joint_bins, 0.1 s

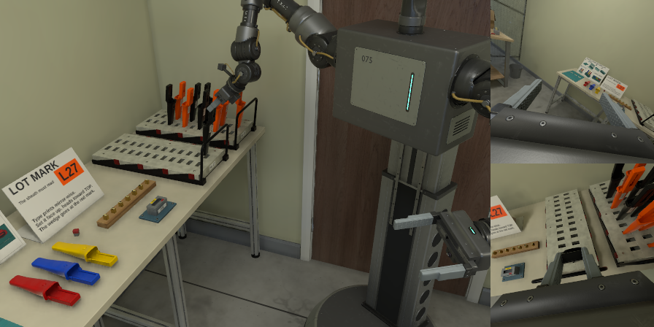R joints 0 122 -61 138 -15 -56 -14, 255 -662 268, 36 -63 -69, -87 -49 0, 35. L joints -13 37 29 133 -45 -4 -111, 469 337 336, 84 -53 -7, -52 -84 16, 110. Torso joints 837. Base. Camera 1074 658 871, -51 -71 -49, -80 60 -4

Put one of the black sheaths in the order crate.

129 125 126 129 129 124 126 69 128 128 128 128 128 128 128 255 128 128 128 128
